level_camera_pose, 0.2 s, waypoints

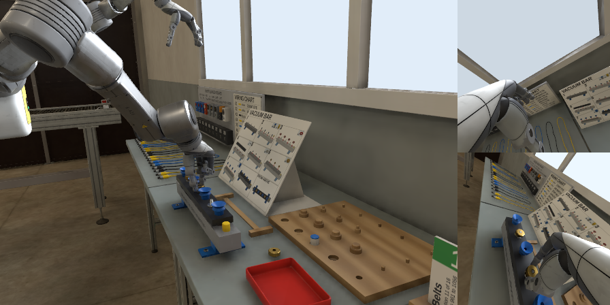R -99 319 916, 0 100 0, 37 0 93, 12, tips 15 31 134, 16 70 136, 7 48 68, -11 47 60. L -158 -91 1338, 0 100 0, -84 0 -54, 104, tips 9 10 133, 25 -112 135, 6 -113 135, -11 -113 131. Camera 415, -1 24 97, 100 5 0
R475580479500600500537500593012t500500500i500500500m500500500r500500500 L460477585500600500416500446104t500500500i500500500m500500500r500500500

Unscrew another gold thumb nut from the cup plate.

R475580479500600500533500595000t500510498i502487496m500499501r500499500
